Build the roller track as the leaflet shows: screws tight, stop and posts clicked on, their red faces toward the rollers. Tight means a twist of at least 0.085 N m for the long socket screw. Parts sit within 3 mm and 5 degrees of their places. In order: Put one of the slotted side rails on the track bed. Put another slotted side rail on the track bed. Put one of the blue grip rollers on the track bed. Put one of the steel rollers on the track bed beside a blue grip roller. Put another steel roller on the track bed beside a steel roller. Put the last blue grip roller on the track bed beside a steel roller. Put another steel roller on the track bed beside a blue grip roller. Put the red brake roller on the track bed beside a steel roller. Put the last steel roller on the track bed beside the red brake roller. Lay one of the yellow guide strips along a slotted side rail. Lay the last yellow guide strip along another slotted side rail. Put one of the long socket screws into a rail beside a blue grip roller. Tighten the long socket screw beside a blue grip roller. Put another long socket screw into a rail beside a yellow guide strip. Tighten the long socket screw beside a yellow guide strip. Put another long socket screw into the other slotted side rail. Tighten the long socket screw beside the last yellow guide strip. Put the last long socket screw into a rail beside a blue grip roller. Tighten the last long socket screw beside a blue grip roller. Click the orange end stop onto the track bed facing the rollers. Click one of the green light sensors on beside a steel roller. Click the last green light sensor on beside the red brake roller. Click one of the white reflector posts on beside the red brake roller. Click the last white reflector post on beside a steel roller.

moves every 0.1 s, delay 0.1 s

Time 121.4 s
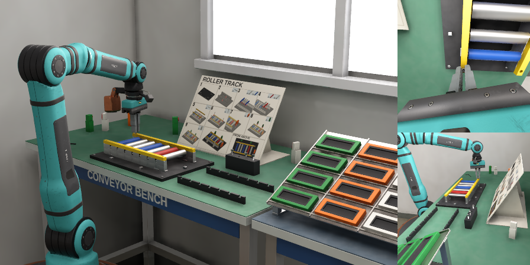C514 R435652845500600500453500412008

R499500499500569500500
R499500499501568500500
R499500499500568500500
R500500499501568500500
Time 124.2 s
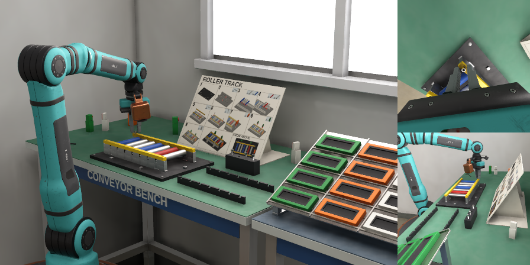C514 R435652845500600500594500535017

R499499499500430500500
R499499499500430500500
R499499499500431499500
R500498499501431499500
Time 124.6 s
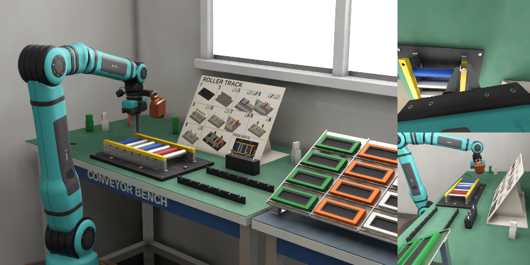C514 R435652845500600500537500593017

R500499499501431500500
R500499499500431500500
R499499499500431500500
R499499499500431500500
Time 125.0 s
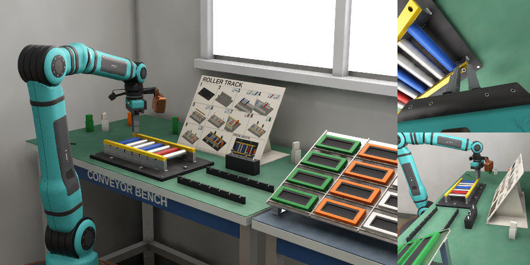C514 R435652845500600500457500590017

R499498499500430500500
R500499499500430500500
R500499500500431500500
R500499499500431500500
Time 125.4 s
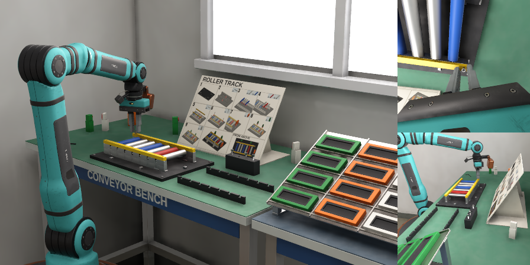C514 R435652845500600500408500538017

R499499499500431500500
R499499499500430500500
R499499499500431501500
R500499499500431501500
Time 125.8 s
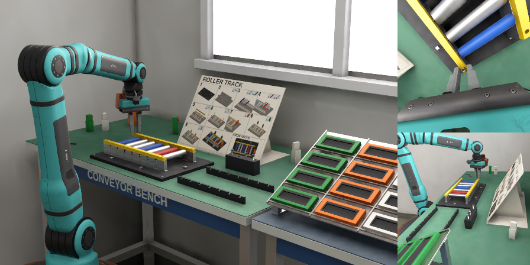C514 R435652845501600500414501449017

R500499499500431500500
R500499499500431500500
R499499499500431500500
R499499500499431500500
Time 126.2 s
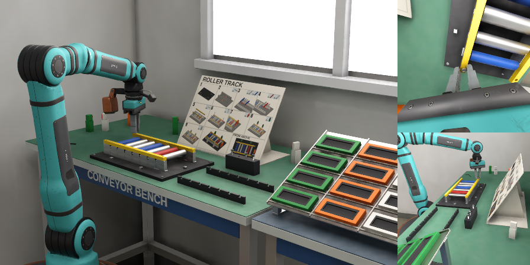C514 R435652845500600501480501402017

R500499500500430500500
R500499500500431499483
R500499499500447500500
R499498499500470499500
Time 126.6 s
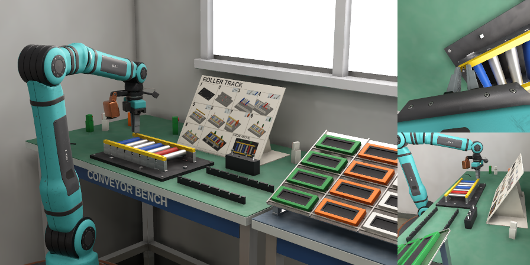C514 R435652846500600500559500419009

hold
R499499499500498500500
hold
hold
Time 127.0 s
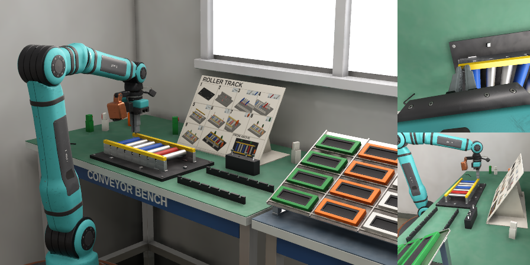C514 R435652846500600500578500437008

hold
R499499499500523500500
R499499499500546500500
R499499499500564500500
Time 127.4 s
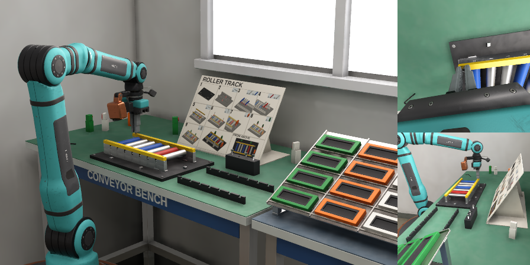C514 R435652846500600500575500434008

R499499499500568500500
R499499499500569500500
R499499499501570500500
R499499499501570500500
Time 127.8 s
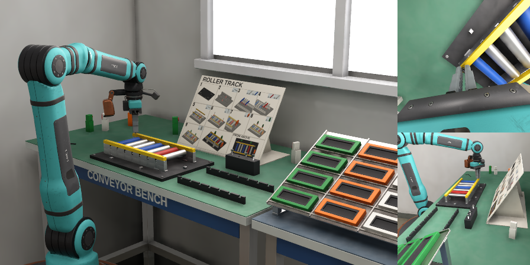C514 R435652846501600500506499400008

R499499499501569500500
R499499499501569500500
R499499499501569500500
R499499499501569500500
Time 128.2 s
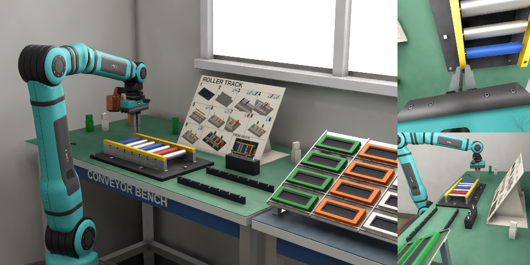C514 R435652845500600499438500421008

R499499500501569500500
R499499500501569500500
R499499500501570500500
R500499500501570500500
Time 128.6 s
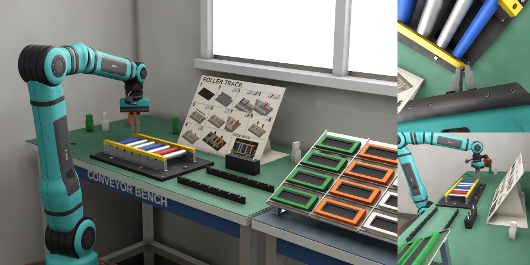C514 R435652845500600500400500503008

R500499500500570500500
R500499499500569500500
R500499499500569499500
R500499499500569499500
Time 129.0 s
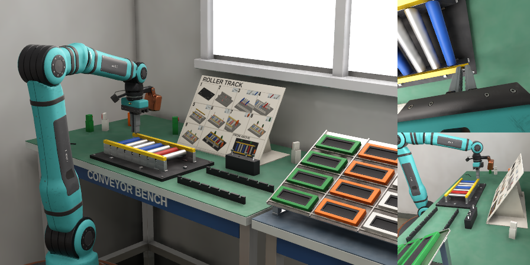C514 R435652845499600500435500576008

R500499499500569499500
R500499499500569500500
R500499499500569500500
R500499499500570500500
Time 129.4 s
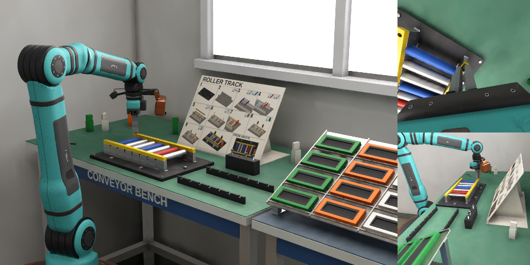C514 R435652846500600501512499599008

R500499499500570500500
R500499499500569500500
R500499499500569500500
R500499499500569500500
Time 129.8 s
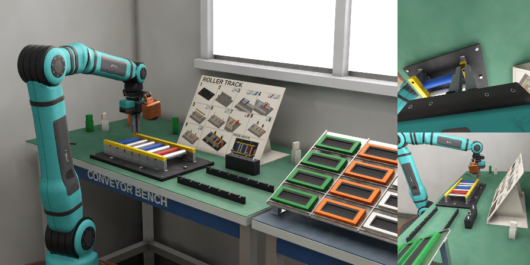C514 R435652846500600501581499558008

R500499499500566501510
R500499499500546501500
R499499499500524501500
R499499499
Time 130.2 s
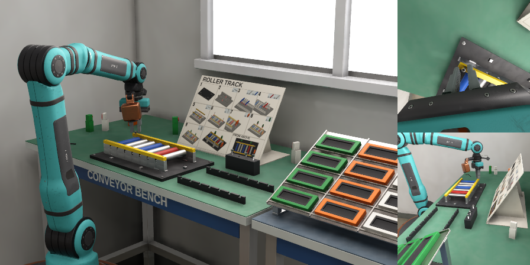C514 R435652846500600500599500486018

R499499499500497500500
R499499499500477500500
R499499499500454500500
R499499499500438500500
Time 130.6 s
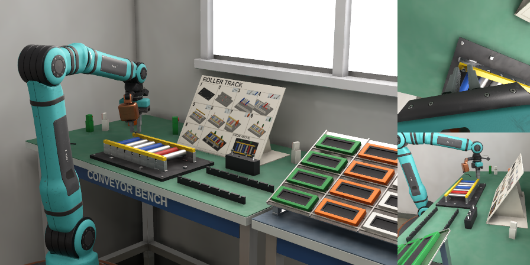C514 R435652846500600500599500486018

R500499499500432499500
R500499499500431499500
R500499499500430499500
R499499499500430500500
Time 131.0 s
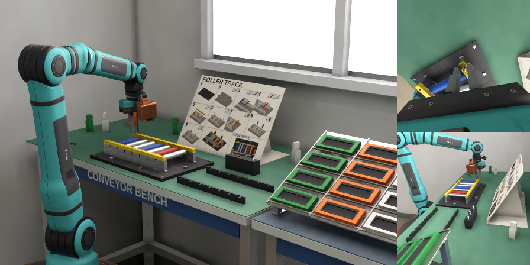C514 R435652846500600500581500559018

R499499499500430500500
R499498499500431500500
R500498499501431500500
R500499499501431500500
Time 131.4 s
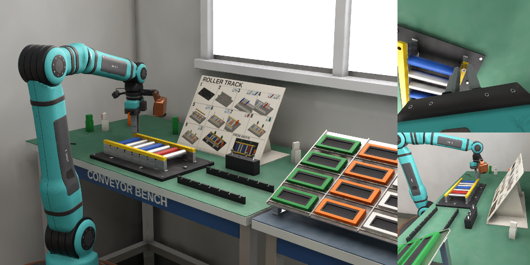C514 R435652845500600500511500599018

R500499499501431500500
R499499499500431499500
R499499499500431500500
R499499499500430500500
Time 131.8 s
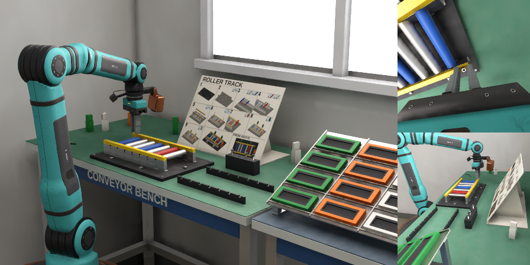C514 R435652846500600500434500575018

R500499499500430500500
R500499499500430500500
R500499499500431500500
R499499499500431500500
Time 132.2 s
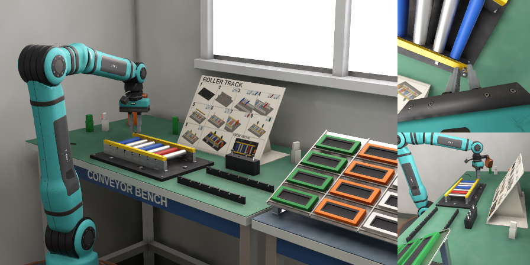C514 R435652845501600500400501502018

R499499500500431500500
R499499499500431500500
R500499499500431500500
R500499499500431500500
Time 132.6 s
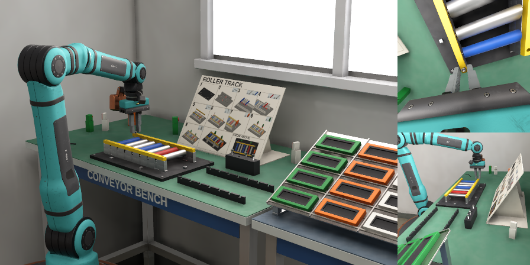C514 R435652846501600500431501428018

R500498499499431500500
R499499499499431500500
R499499499499430500500
R499499500500430500500
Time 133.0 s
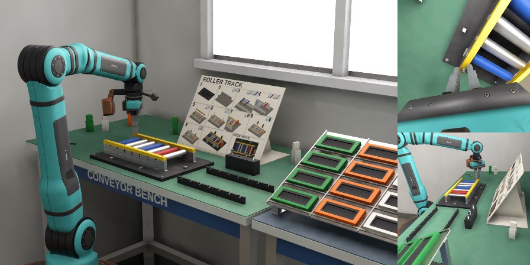C514 R435652845501600500507500400018

R500499500500434500482
R500499499500454500500
hold
hold
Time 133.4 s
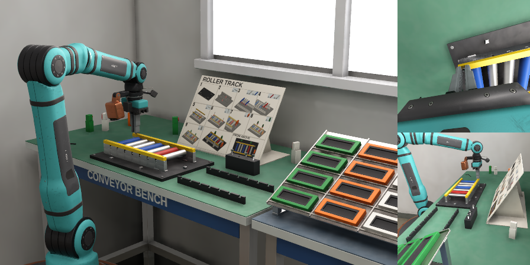C514 R435652846500600501574500433008

R500499499500499500500
hold
hold
hold
R499499499500523500500
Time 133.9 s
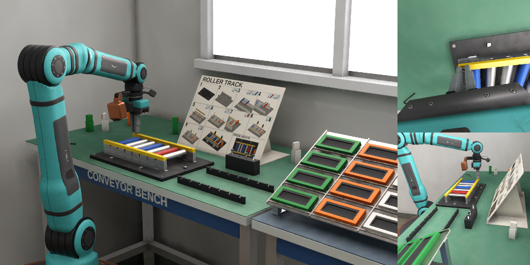C514 R435652846500600500578500438008

R499499499500546500500
R499499499500564500500
R500499499500568500500
R500499499500569500500
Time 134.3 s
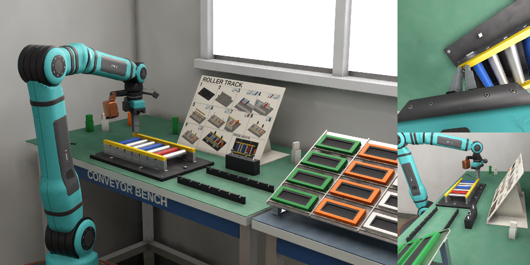C514 R435652846500600500546500411008

R500499499500570500500
R500499499500570500500
R500499499501569500500
R500499499501569500500
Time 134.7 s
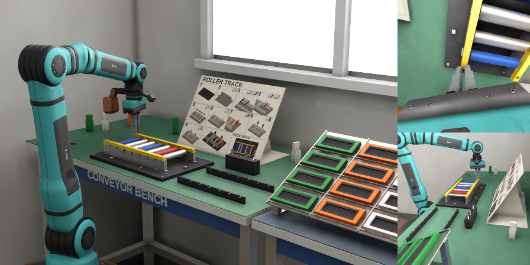C514 R435652846500600499456500410008

R500499499501569500500
R500499499500570500500
R500499499500569499500
R500499499500569499500
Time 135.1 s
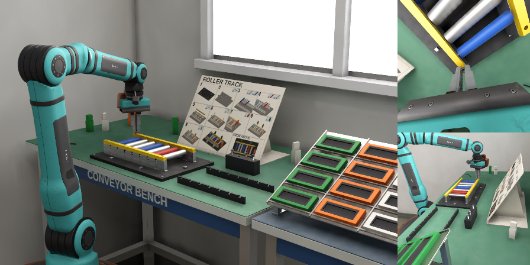C514 R435652846499600500404499472008

R500499499500569499500
R500499499500570499500
R500499499500570499500
R500499499500569499500
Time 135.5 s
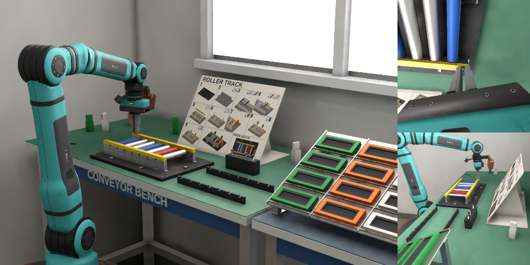C514 R435652846500600500410500543008

R500499499500569500500
R500499499500569500500
R500499499500569500500
R500499499500569499500
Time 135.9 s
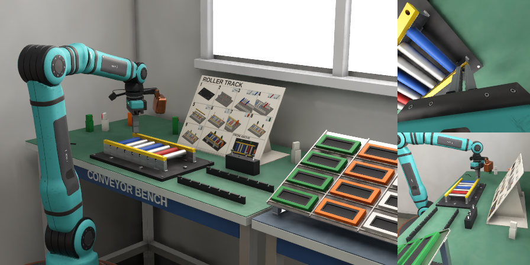C514 R435652846499600500481500598008

R500499499500569499500
R500499499500570500500
R499499499500570500500
R499499499500569500500
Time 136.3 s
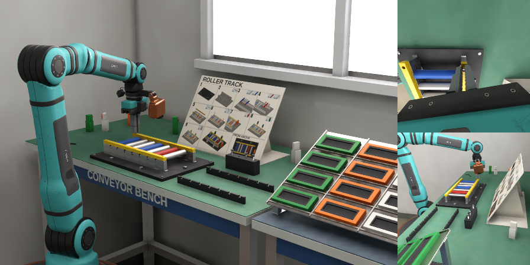C514 R435652846500600501560499580008

R499499499500569500500
R500499499500569501500
R500499499500566501510
R500499499500546501500
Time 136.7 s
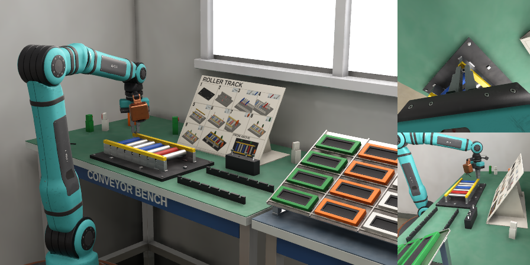C514 R435652846500600500599499510009

R499499499500524500500
hold
R499499499500497500500
R499499499500477500500
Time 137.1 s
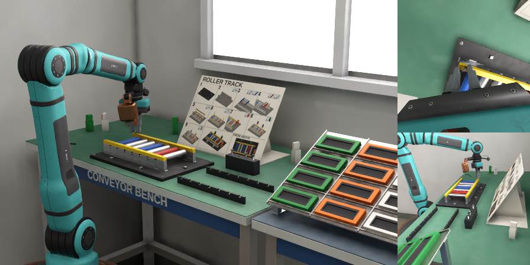C514 R435652845500600500598500479018

R500499499500454500500
R500499499500438500500
R500499499500432500500
R499499500500431500500
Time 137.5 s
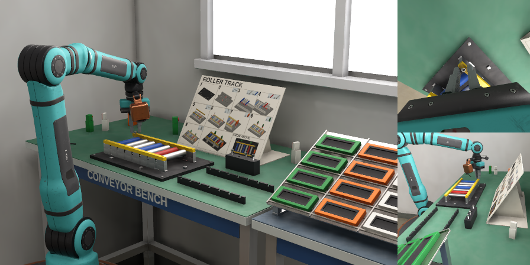C514 R435652845500600500595500531018

R499499500500430499500
R499499499500430499500
R499499499500430499500
R499499499500431500500
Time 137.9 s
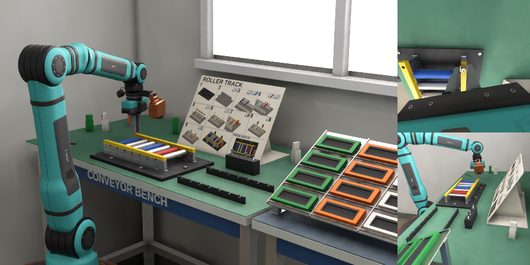C514 R435652846500600500541500591018

R500499499500431500500
R500499499500431500500
R500498499501431500500
R499498499501431500500
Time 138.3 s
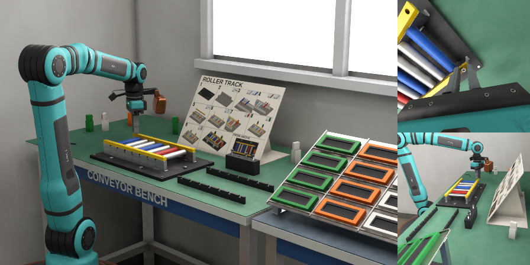C514 R435652846500600500460501592018

R499499499500431500500
R499499499500430500500
R500499499500430500500
R500499499500431500500
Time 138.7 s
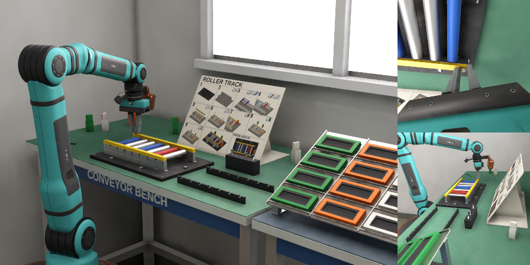C514 R435652846500600500409500542018

R500499499500431500500
R499499499500431500500
R499499499500431500500
R499499499500431500500
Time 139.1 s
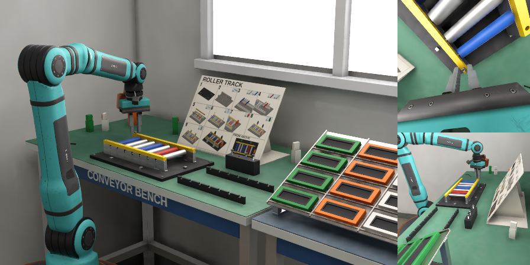C514 R435652846501600500412501452018

R500499499500431500500
R500499499499430500500
R500499499499430500500
R499499499499430500500
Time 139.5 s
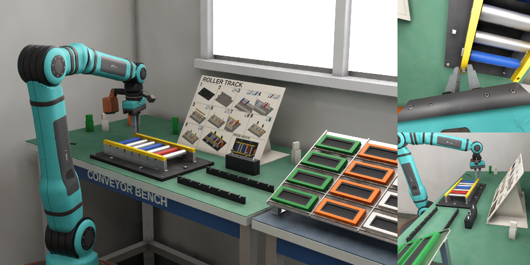C514 R435652845501600500476500403018

R499499500500431500500
R499499499500431500500
R500499499500435500482
R500499499499454500500
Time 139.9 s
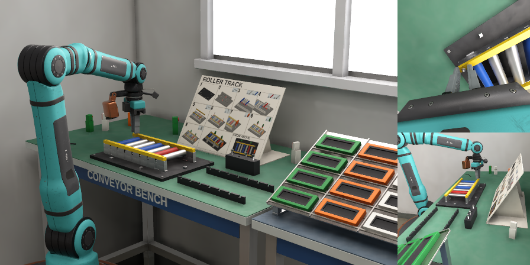C514 R435652846500600501555500417018

R500499499499476500500
hold
hold
hold
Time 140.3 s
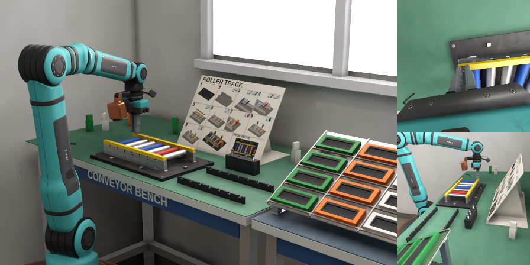C514 R435652845500600500578500438008

R500499499500523500500
R500499499500546500500
R500499499500565500500
R500499499501569499500
